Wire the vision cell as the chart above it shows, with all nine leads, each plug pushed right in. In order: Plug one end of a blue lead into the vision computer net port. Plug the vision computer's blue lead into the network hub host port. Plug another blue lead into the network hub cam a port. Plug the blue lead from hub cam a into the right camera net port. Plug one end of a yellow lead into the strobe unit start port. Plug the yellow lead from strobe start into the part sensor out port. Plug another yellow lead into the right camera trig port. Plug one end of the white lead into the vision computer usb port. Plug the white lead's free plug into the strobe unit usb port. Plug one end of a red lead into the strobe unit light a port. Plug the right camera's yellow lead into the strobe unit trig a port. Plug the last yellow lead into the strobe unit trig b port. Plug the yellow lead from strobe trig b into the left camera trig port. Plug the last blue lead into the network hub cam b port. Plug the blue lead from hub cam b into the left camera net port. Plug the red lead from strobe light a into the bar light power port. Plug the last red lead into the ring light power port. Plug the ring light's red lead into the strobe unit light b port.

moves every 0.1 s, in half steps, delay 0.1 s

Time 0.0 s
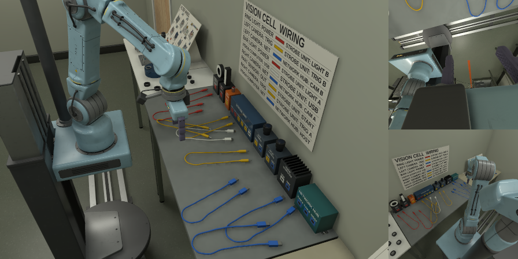C537 R485641443500600500528500404072e421560485

hold
B500496500
B500487500
B500474500
B500461500
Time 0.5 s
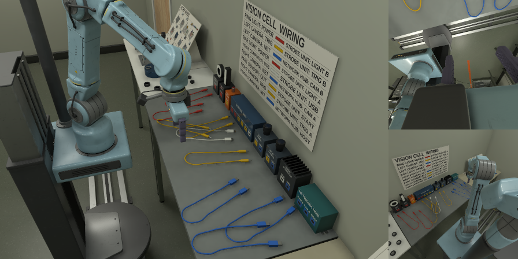C537 R486641438500600500528500404072e423560480

B500450501
B501444501
B501440500
B500440500
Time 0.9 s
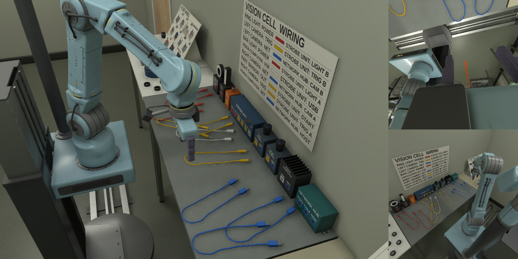C537 R492641418500600500528500404072e428560464

B500444500
B500450501
B500459501
B500470500
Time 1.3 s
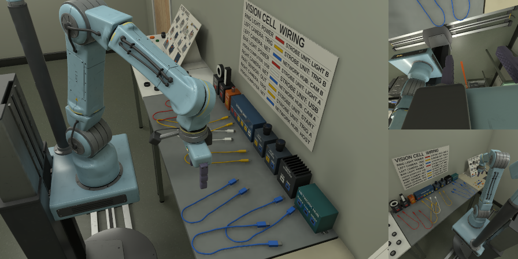C537 R500641393500600500529500404072e436560436

B500483500
hold
hold
hold
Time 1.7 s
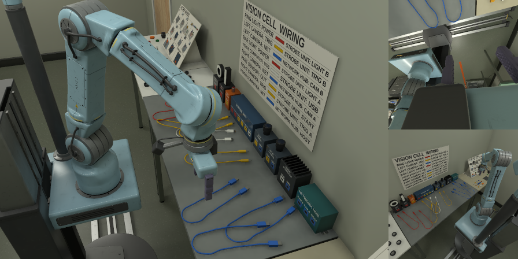C537 R501641389500600500529500404072e438560432

hold
hold
hold
R503504503
R508508506501500499497
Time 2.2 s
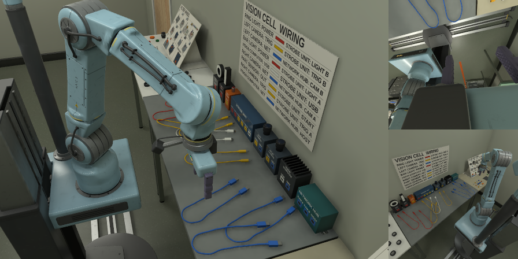C537 R501641390500600500529500404072e438561432

R517514511501498496500
R525522517501498493495
R537530526501498493500
R546536530503498492496
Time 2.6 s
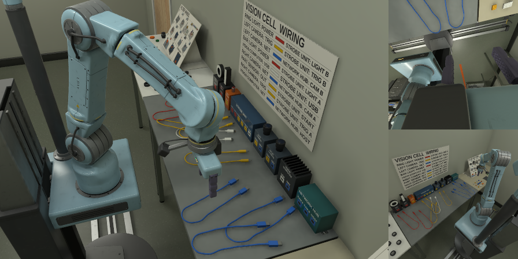C537 R506646393504600501530500405066e441561431

R555544536504498490500
R559552540506496489495
R561554541504496487500
R561552541504498487496
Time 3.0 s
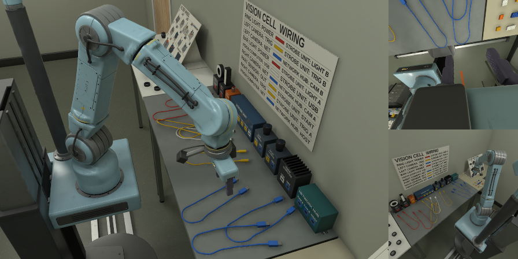C537 R518655400511599505532501405057e447564430

R561552541504496487500
R563552541506496486495
R562552540506496486500
R559554537504498487496
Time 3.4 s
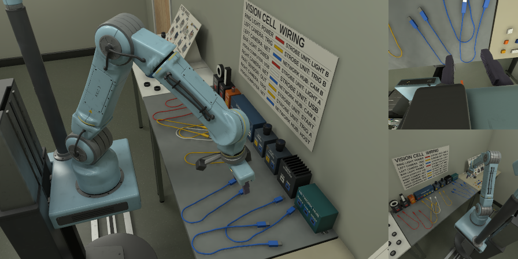C537 R533668410521597509535501406047e460570427

R561556539504498487500
R563556539504496484495
R562554537504496484500
R559552537504496487497
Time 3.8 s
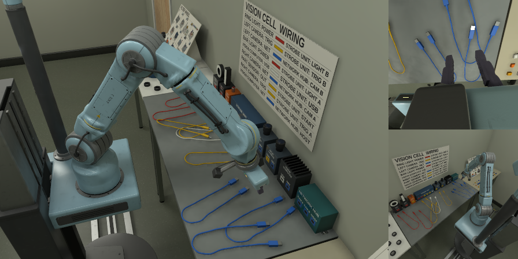C537 R545679418529595512537501407038e469575425

R552544536503498489500
R546536533503498489500
R537530526503498492500
R530524519503498494497
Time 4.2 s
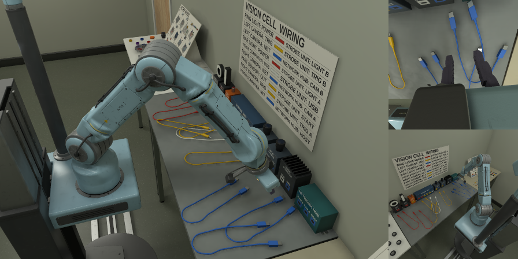C537 R556688425536592515539500408035e479583423

R521516513501500496500
R514510509501500496500
hold
hold
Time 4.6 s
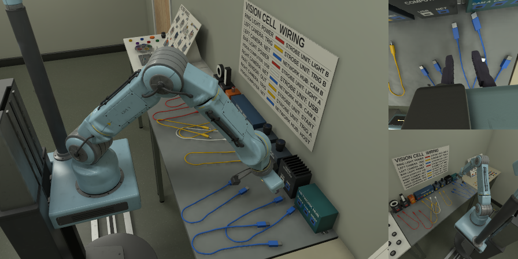C537 R560691428539591517540500408032e483587422

hold
R500500500
hold
R503506503
R507512504500498500503
R513522507
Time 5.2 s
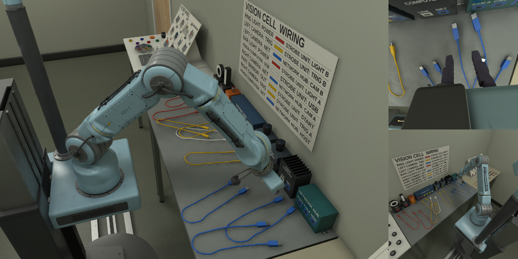C537 R560692428539591517540500408032e483587422

R517532509500498500496
R521540510
R523546511500498500492
R520542511
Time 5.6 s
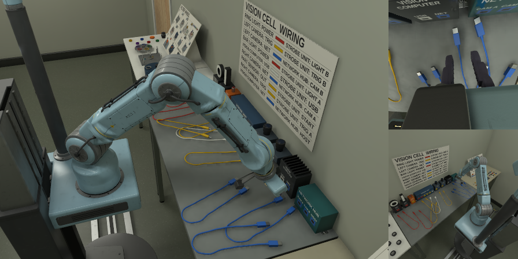C537 R564698429538591517541500409028e488592421

R518532510500498500500
R513522507500498500500
R507514504
hold
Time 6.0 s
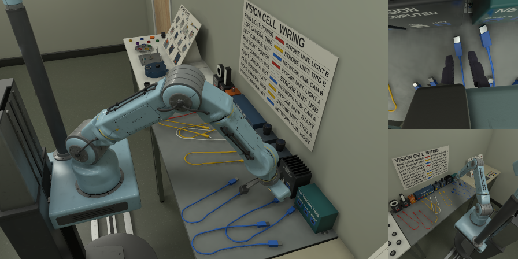C537 R568706431538591518542500409026e493599421

hold
R500500500
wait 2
R500502500
R501504499500500500503
R503506500
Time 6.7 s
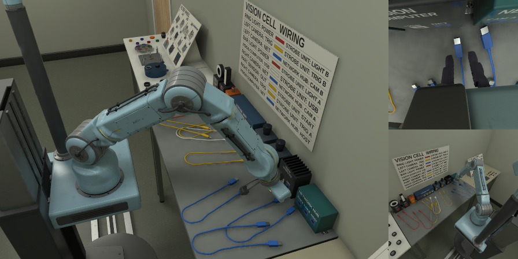C537 R568707432538591518542500409028e494600421

R503510500500500500496
R503514500
R503518500
R506518500
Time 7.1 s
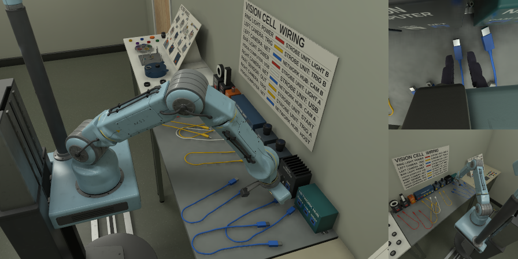C537 R568710432538591518543500409024e495602421

R506518500
R503516500
R501512501
R500506500
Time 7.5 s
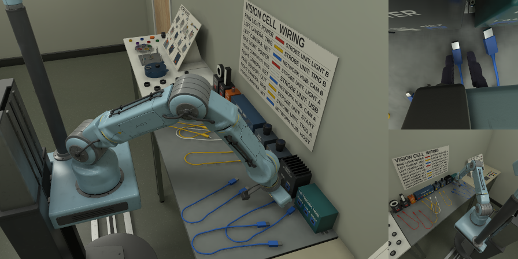C537 R569713432538591518542500409024e497604420

R500504500
hold
hold
R500500500499498499476
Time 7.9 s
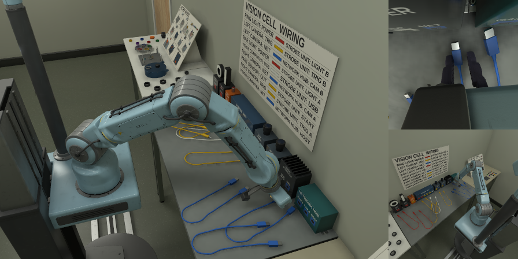C537 R569714432538591518542500409024e497605420

hold
R500500500500500500500
hold
hold
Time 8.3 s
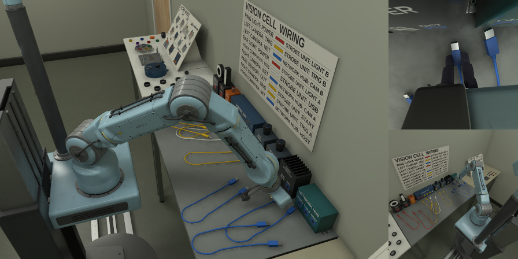C537 R569714432538591518543500410014e497605420

hold
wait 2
R499498501
R499496501
R499490501
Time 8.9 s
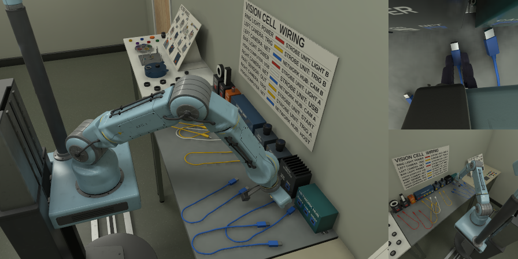C537 R569714432538591518543500410014e497605420

R500486500
R500482503
R501480504500502500500
R503480511500508500500
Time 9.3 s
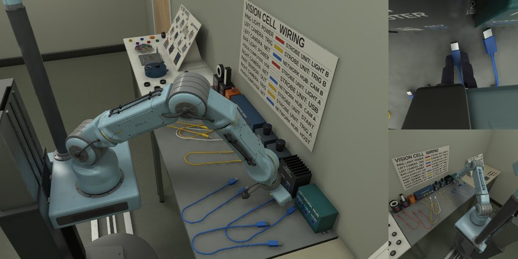C537 R569710432539591518543500410014e496602421

R504484518500514500500
R506490520500518500500
R504496518500518500500
R506498514500512500500
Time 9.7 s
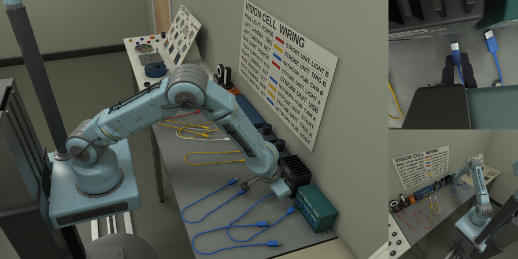C537 R570707436540590514533500406014e496599429

R506500511500506500500
R506500506
R504500504
hold
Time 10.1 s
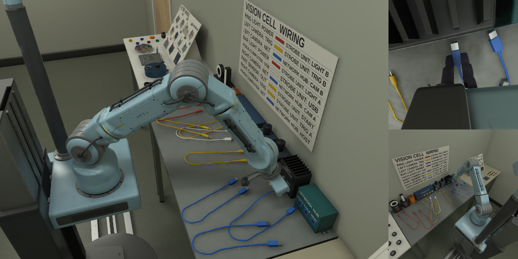C537 R571707438541590512529500404014e496600432

hold
hold
R501500501
R503500503
R506500503
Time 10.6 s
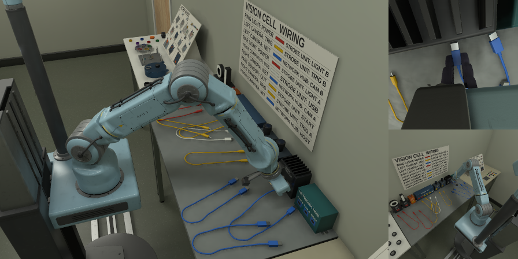C537 R572707438541590512529500404014e496600432

hold
R504500501
R506500503
R506500503
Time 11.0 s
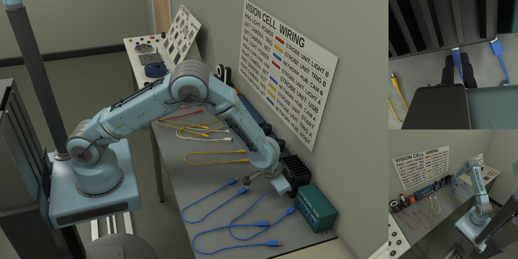C537 R573707439541591512529500404014e497600433

R506500503
R508500503
R508500503
R508500503
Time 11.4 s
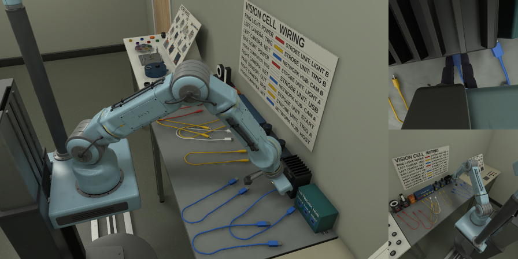C537 R574707439541591512529500404014e497601434

R508500503
R508500503
R510500504
R511500503
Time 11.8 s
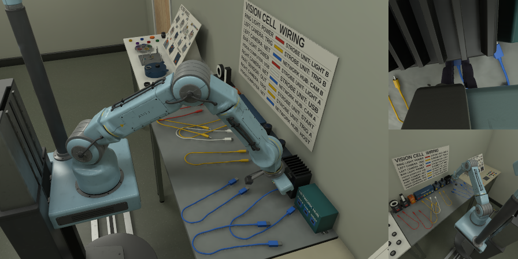C537 R574707439540591512528500404014e498601434

hold
R510500504
hold
hold
hold
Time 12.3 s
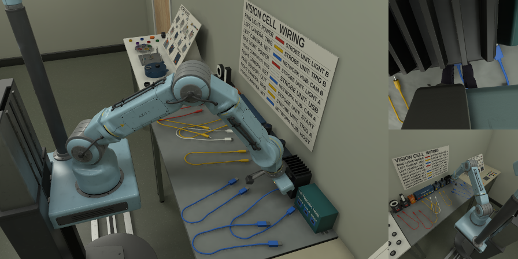C537 R575707439540591512528500404014e498602435

R508500503
hold
R508500503
R510500504
hold
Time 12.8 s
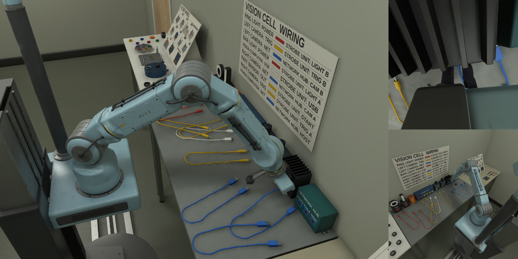C537 R575707439540591512528500404014e498602435

R508500503
hold
hold
R511500503
hold
R513500504
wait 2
R508500503
R506500500
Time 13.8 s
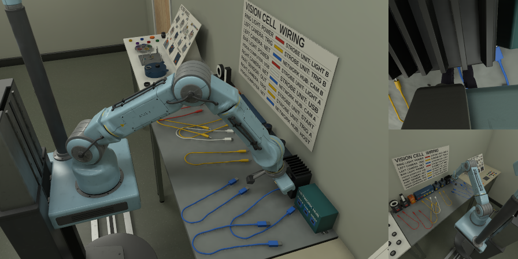C537 R575707439540591512528500404014e499602435

R503500500
R500500500
hold
R499500499
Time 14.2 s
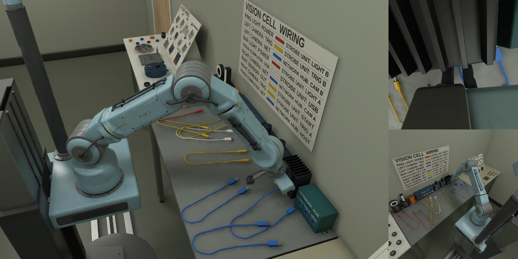C537 R575707439541591512529500404014e498602435

hold
hold
R500500500500500500515
R500500500500500500508
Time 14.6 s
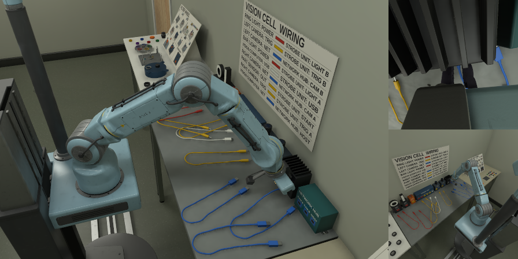C537 R575707439541590512529500404017e498602434

R500500500
hold
R500500500
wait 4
R499496501
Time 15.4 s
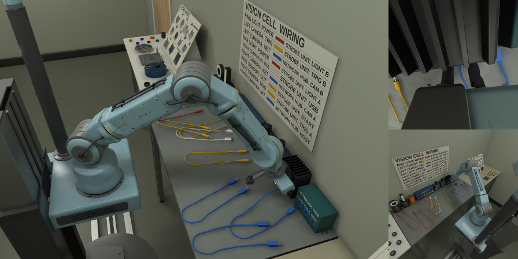C537 R575707439541590512529500404022e498602434

R496492501
R493486501
R493480499
R493478490500496500500
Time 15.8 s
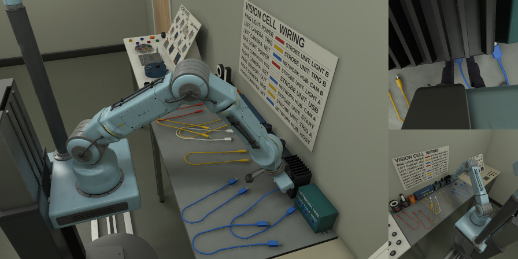C537 R574705440541590512529500404022e497600435

R492480480500492500504
R495486469500484500500
R499494462501478499500
R502502453501474499500
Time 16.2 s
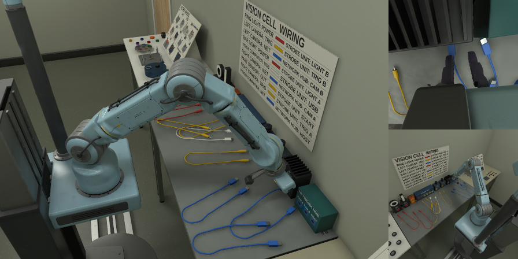C537 R573701433540590517539500408026e494598426

R503506455501474499500
R506504460503474497500
R504506467503474497500
R504512470501480499503
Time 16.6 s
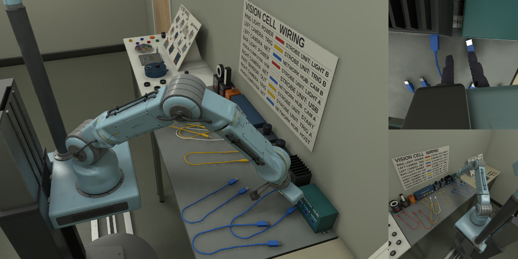C537 R574702425537589525557500418026e493603413

R507518473500490500500
R507518479500496500497
R506518486
R504512493
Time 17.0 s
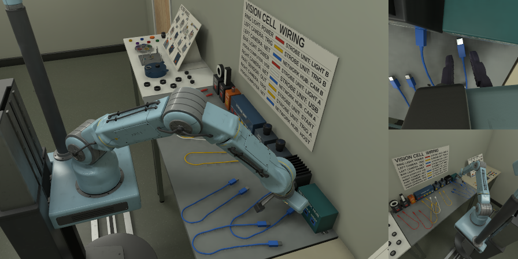C537 R575706420536589527561500421026e494607409

R503508497
R501504499
hold
R500500500
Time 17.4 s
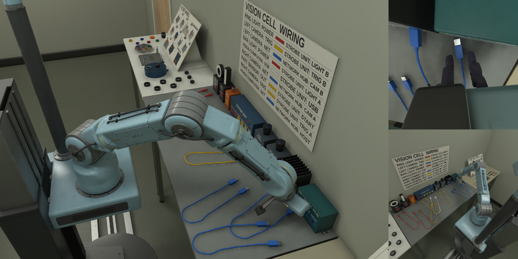C537 R576707419536589527561500421024e495609408

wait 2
R500502500
R501506501
R503510500
R504512499
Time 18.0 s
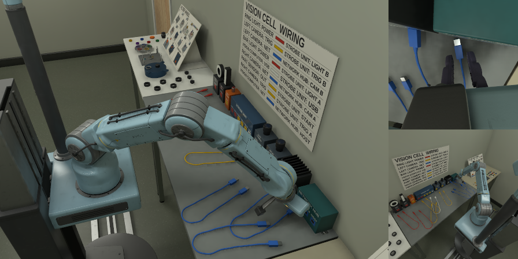C537 R576708420536589527561500420024e496610408

R504516499
R503520500500500497500
R503520500
R500516500500500500500
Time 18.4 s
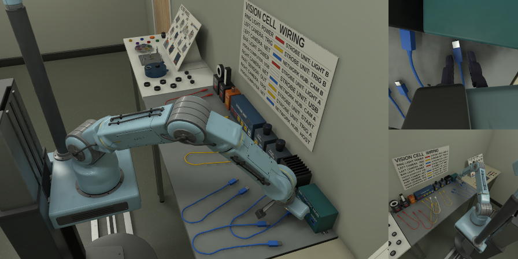C537 R576712419537589527561499421024e497613406

R500510500
R500506500
hold
hold
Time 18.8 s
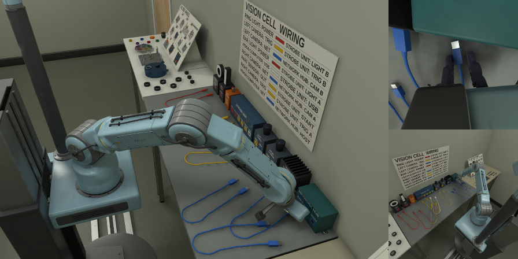C537 R577714419536589527561500421024e497614406

R500500500500500500476
hold
hold
hold
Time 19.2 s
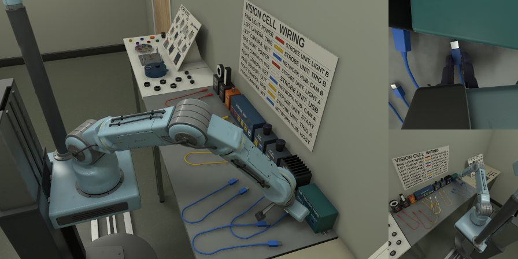C537 R577714419536589527561500421014e497614406

hold
hold
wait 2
R499498501
R497494500
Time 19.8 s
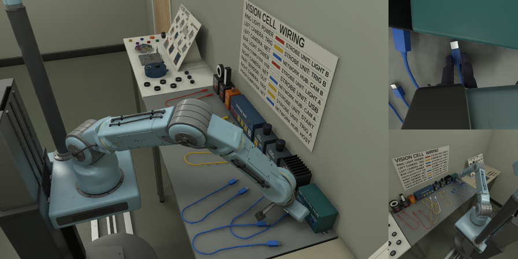C537 R577714419536589527561500421014e497614406

R497486494
R496482490
R497480486500504500500
R499482479500510500500
